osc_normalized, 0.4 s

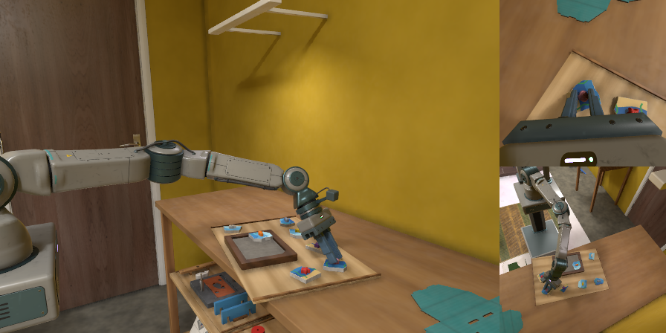R 802 -165 33, 21 -49 -85, -92 -39 0, 20. Camera 212 -793 423, 48 86 -17, 87 -49 -4

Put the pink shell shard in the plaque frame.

[-0.033, 0.032, 0.189, -0.001, 0.005, 0.120, 1.00]
